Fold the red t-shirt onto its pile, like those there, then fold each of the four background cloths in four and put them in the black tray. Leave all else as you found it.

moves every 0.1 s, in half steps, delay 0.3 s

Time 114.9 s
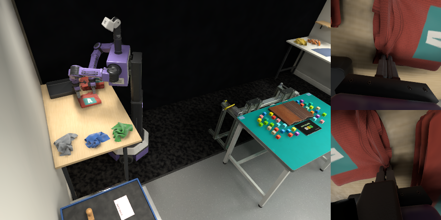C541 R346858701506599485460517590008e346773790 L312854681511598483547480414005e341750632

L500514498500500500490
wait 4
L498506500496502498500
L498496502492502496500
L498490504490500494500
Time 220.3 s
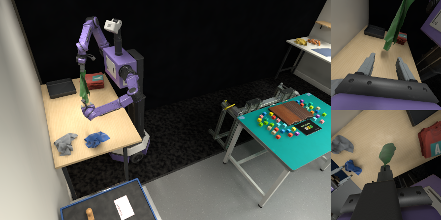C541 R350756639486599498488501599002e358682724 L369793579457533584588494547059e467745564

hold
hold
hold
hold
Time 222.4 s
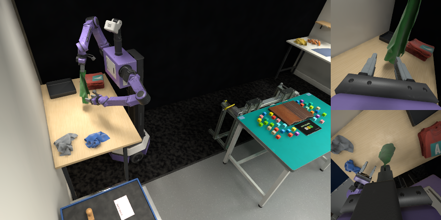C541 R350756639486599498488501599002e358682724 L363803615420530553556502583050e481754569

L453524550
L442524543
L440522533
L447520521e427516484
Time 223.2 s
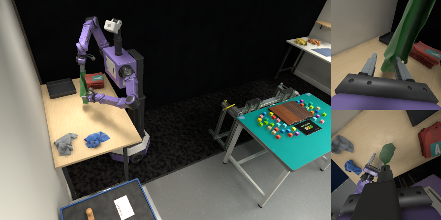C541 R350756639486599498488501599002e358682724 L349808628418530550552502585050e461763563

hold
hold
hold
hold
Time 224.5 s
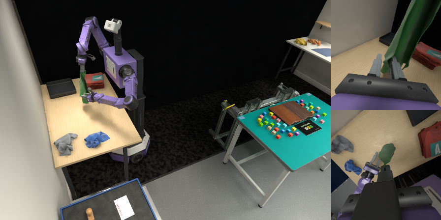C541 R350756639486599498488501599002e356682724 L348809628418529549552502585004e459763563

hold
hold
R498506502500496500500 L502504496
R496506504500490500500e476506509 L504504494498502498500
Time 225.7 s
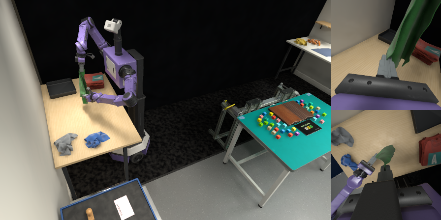C541 R347757641486599493465502594002e343688730 L349806625424537553558502581002e457750562

R479516515498458502500 L503490484489510485500e482436509
R477516517498458504500 L501488486489510485500e479436511
R477516517500460504500 L501488488487510483500e477438513
R477516517500460504500 L499488488487510483500e477442515
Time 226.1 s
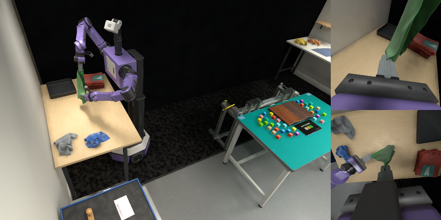C541 R344758644488599488443503582002e336692735 L350804621431546555563502577002e454738563

R477516517500460504500 L498488490487510483500e477444517
R477518517498460504500 L498486492487510483500e477448519
R477518519498460504500 L498486492485510483500e477452519
R477518519498460504500 L494484494485508483500e477456519
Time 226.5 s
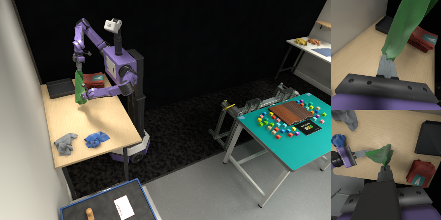C541 R341760647489598485424502565002e330697740 L350800619439557555568501573002e451728565

R475518519500460504500e476528531 L494482496485508485500
R475520519500460504500e479528529 L494482496485510485500
R475522519500460502500 L494480496483510483500
R475524519500460502500 L492478498481512483500
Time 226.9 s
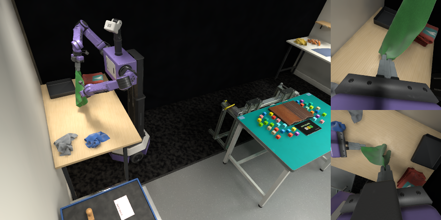C541 R337762650491598481411501545002e325703746 L349796618448567553572501569002e447719569

R473528521500460502500 L490476498479512485500
R473530523498460500500 L490476498479512485500
R471530523498458500500 L492476498479514485500
R471532523500458500500 L492474498479514483500
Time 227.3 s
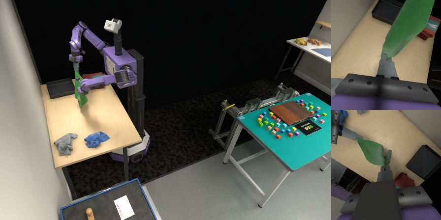C541 R333765654495598479402499521002e321709751 L348791617458577548576501565002e442711574

R471534523500458500500 L490472498477514483500
R471536523498460500500 L488470497477514483500
R469538524498460498500e485550527 L488470497477516483500
R467538524498460498500e485552525 L490468500477516483500
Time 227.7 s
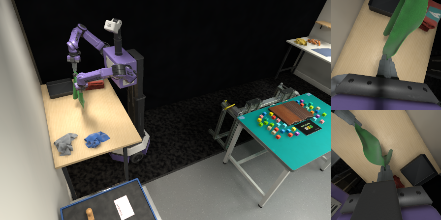C541 R328769659500597477400499496002e317716756 L346785616470586540581502558002e436704580

R469538522498462498500e489544521 L490470500479514483500
R475534519498466498500 L490474500481514485500
R481528515498472498500 L492482500485510487500
R485522511498478498500 L494488500488508491500
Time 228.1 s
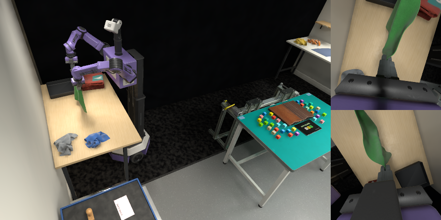C541 R322775664507597477404500472002e315725760 L344778616482594529586501550002e430698588

L498494500
R496510504500494500500 L500500500496504498500
hold
hold
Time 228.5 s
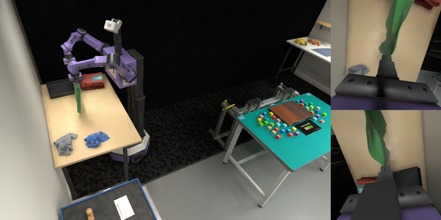C541 R319778667512597477410501456002e315728763 L342774616490597521589499545002e426696593

hold
hold
hold
hold
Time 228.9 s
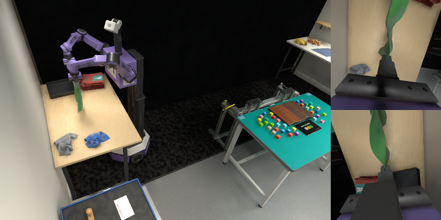C541 R319779667512597478411501455002e315728763 L342773616491598520590499544002e426695593

hold
hold
hold
hold
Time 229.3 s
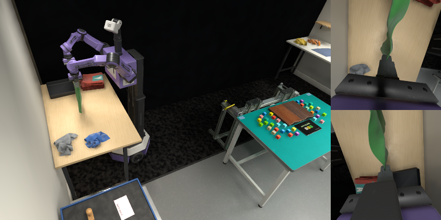C541 R319779667512597478411501455002e315728763 L342773616491598520590499544002e426695593

hold
hold
hold
hold
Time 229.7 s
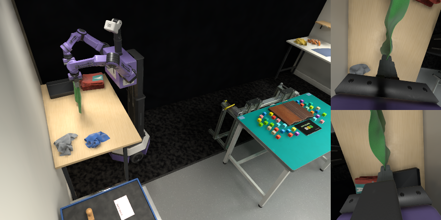C541 R319779667512597478411501455002e315728763 L342774616491598520590499544002e426695593

hold
hold
hold
hold
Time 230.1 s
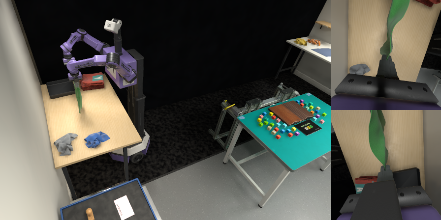C541 R319779667512597478411501455002e315728763 L342773616491598520590499544002e426695593

hold
hold
hold
hold
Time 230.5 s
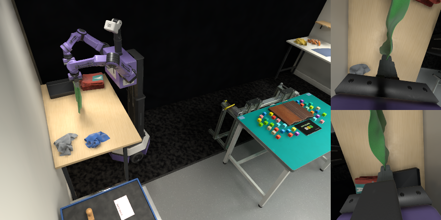C541 R319779667512597478411501455002e315728763 L342773616491598520590499544002e426695593

hold
hold
hold
hold
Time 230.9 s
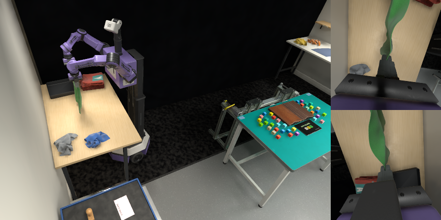C541 R319779667512597478411501455002e315728763 L342773616491598520590499544002e426695593

hold
hold
hold
hold
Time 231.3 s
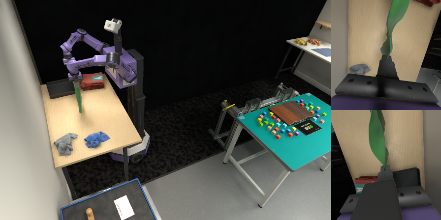C541 R319779667512597478411501455002e315728763 L342773616491598520590499544002e426695593

hold
hold
hold
hold
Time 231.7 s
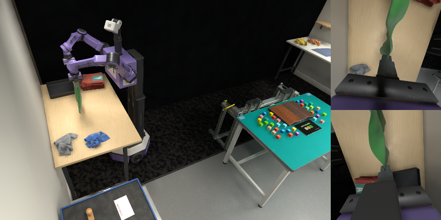C541 R319779667512597478411501455002e315728763 L342773616491598520590499544002e426695593

R488508491 L491510488
R477510481502500502500 L479514473498500500500e480506501
R463514470504500502500 L468520456498500498500e472512501
R454520462504500502500 L463524446496500498500
R452526462504500502500 L463530444
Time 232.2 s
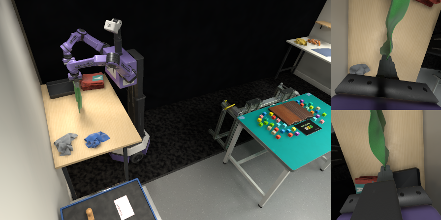C541 R318779666512597478411501455002e314728761 L341774615491598520590499544002e424696593

R458528466504500504500 L469532448496500500500
R471530477504500504500 L480536463
R485530487 L491536478498500500500
R506532502502500500500 L508538496500500498500
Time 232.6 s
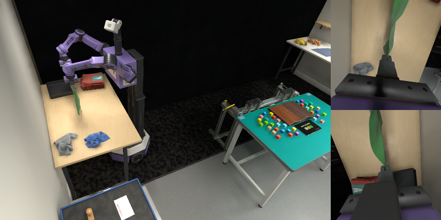C541 R310781660512597480411502455002e312727753 L335777607493598519590498544002e418700592

R525538515502500496500e496520510 L525540511502500494500
R543544526504500492500e499518522 L543544522502500492500
R552546533504498490500e501518526 L555546527504500490500
R558548535506498490500e501516524 L561548531504500490500
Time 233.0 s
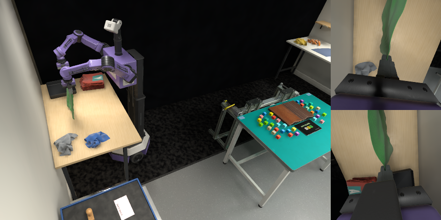C541 R308786659510598482411501455002e311728752 L334783603493598518590498544002e417702591

R558548535507500488500 L561548531506500490500
R557550531507500488500 L557548531506500490500
R551550529504500490500 L553550529506500490500e504502496
R549552526504500490500 L551552529507500488500
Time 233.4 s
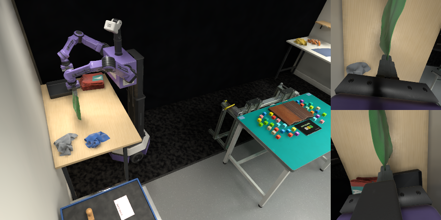C541 R317793664516598485411507455002e311731756 L343790608499598520589492544002e419702589

R547552526506500490500 L549554526505500488500
R547552526507500488500 L547556526504500490500
R545554524507498488500 L545558524506500490500
R543556522505500488500 L543556522506500490500
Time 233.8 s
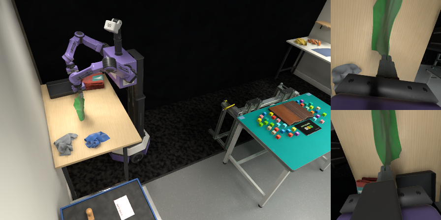C541 R326801669522597488412514456002e311734758 L352798613504597524589485544002e420702588

R541556522504500490500 L541556520506500490500
R537556522506500490500 L541556522507502488500
R537558524506500490500e496526500 L541558522507502488500
R537562522507500488500e494530498 L541560522505500488500e478520497
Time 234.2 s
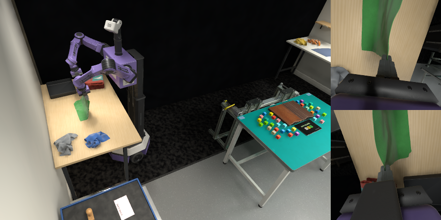C541 R334809673528596491413521456002e311737759 L360807617510596527587479543002e418705586

R537562522505500488500 L539560520504500490500e476522497
R533558518504500490500 L533556518504500490500e476522497
R529552517504500492500 L527552515506500492500e478526493
R523542513504500494500 L523544511504500494500
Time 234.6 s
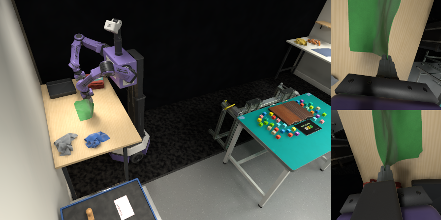C541 R341819677534594495414529457002e310742759 L367817620517594530586471542002e415709585

R518532509502500494500 L518534507504500494500
R512520505502500496500 L510522504
hold
hold
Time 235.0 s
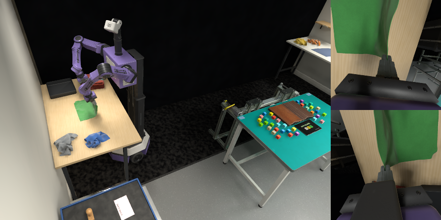C541 R346826680538592497416534458002e309745758 L372825623521592532585466541002e411713584

L500506500
hold
hold
hold
hold
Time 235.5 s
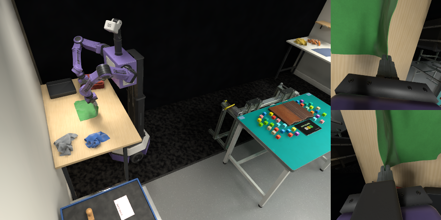C541 R347828680539592498416535458002e309745758 L372826623522592533584465541002e411714584

hold
R492508496500500498500 L496506496500500498500
R484512491502500494500 L490506492502500494500
R475516487504500490500 L481510487504500492500
R467520482507500488500 L473512485507500488500
R459524478507500486500 L467516478509500486500
R453528476509500486500 L465522474509500486500
R455532476509500486500 L463528472509500486500
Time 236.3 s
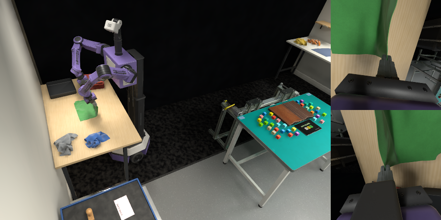C541 R344829679543590499418539458002e308746755 L370826622525590534583461540002e409717583

R457536476507500486500e492526456 L461534472507500486500e478536501
R457544478507500486500e492532456 L459542472507500486500e455558512
R455548480507500486500e494536452 L457548472507500486500e453566516
R455548480507500486500 L457550474507500486500e453570520
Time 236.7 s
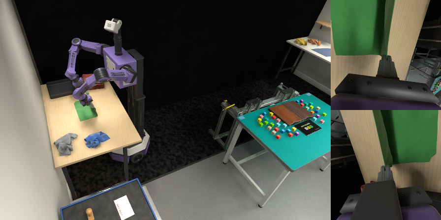C541 R337832675551586504421548461002e306748747 L364829618533586539579452538002e403725583

R457548478507502488500 L459550474507500486500
R459548478507502488500 L463548474507500488500
R459548480507500488500 L465548474507500488500
R459548482506500490500 L465548476507500488500
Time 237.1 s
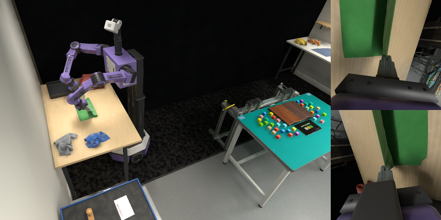C541 R329839671558581507426556462002e305754738 L356837613540581542574444536002e395737586

R459550484506500490500 L465550476504500490500
R463548486506500492500 L467548478504500490500
R469544488506500492500 L471544481502500492500
R474536491 L477538483502500494500
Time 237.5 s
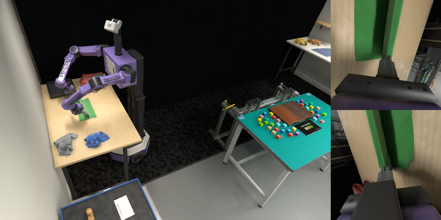C541 R322846668564576510430563465002e306761728 L350844609547576546570437533002e389752592

R480528493504500498500 L485530487502500496500
R486520497 L492520492
hold
L500508496
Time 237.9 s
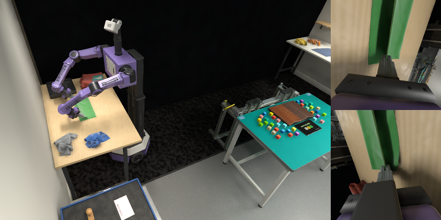C541 R316852665568573512433567467002e308767720 L344851606550572548567433532002e386766600

R498506504500500500500
hold
hold
R496506504502498500514 L498506494498500500514
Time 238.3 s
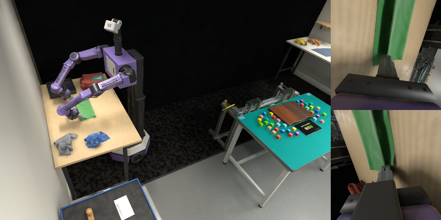C541 R315854665568573512434567467002e309768719 L343852606550572548566432531002e386769601

R494506502 L494504492
R494506500 L492506492
R494506498 L492506494
hold
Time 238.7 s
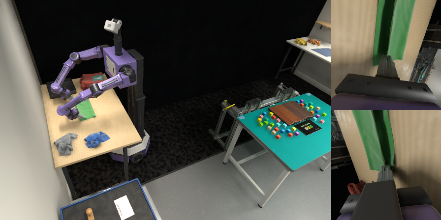C541 R315854665568572512434567467015e309768718 L343852605550572548566432532016e386770602

hold
hold
L500506500
hold
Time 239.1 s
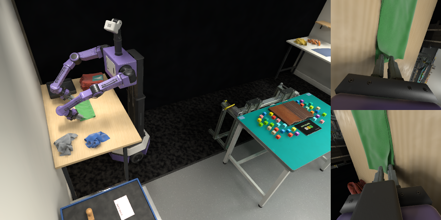C541 R314854665568572513434568467016e309768717 L342852604550572548566432532016e386772604

hold
R486494495496500506500 L488496491498500506500
R474482491491500514500 L479484483493500514500
R469472488489502521500 L473472477489500521500
R474468491487502525500e482458541 L477466481487500525500
R480462493485500529500e483454557 L481460487485500529500
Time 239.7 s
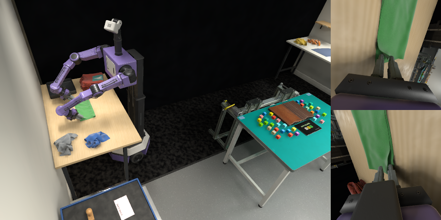C541 R313853664566574512433566466016e309766718 L341851604549573547568434532016e385770603

R486460495483500529500e485452559 L486458491483500529500
R492470498487500521500 L492470498487500521500
L496486500
L498500500500500504500
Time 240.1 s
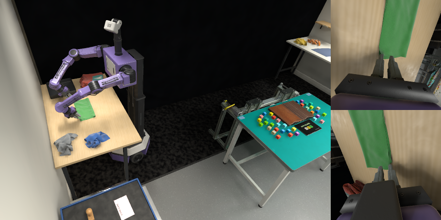C541 R308847663554584505423552462016e306758727 L337844600537584541577448537016e388752593

hold
hold
R508494494502510508540 L519488483494500506534e515458487
R519482489501522518540 L538468470487500511500
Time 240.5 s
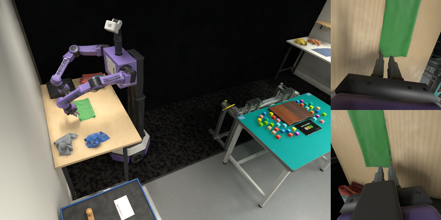C541 R307843663548588502420544460016e305756730 L336840600531588537580455539016e390747591

R525472483501532524537 L550452456485502517500
R529472483501534524500 L556452457485502517500
R527474481503536520500 L556456459485502517500
R525480481503536518500 L556460461485502515500
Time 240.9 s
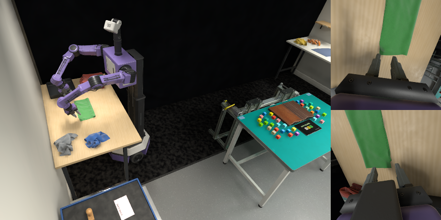C541 R309841661542591499414539467056e305751733 L340836597527590533582460541050e395736587

R525484481503536516500e504464502 L554464465485502513500
R527488481503536516500e504468494 L554470465485502511500
R529494481505536512500e505470486 L554476469488502509500
R531498482505536510500e505470478 L552482469488502507500
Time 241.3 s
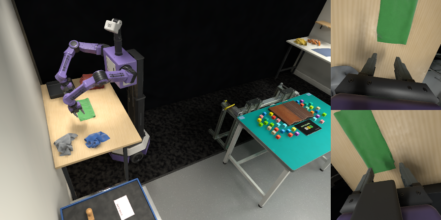C541 R313837657529595493405528487074e305743735 L350827590517595525586474543050e408722581

R531504484508536508500e505472474 L552486471488502507500
R531504484508536508500e508472468 L549488472488500507500
R531506486508536508500e508476466 L549488476488500507500
R531508484508538508500e510474460 L549490480488500507500
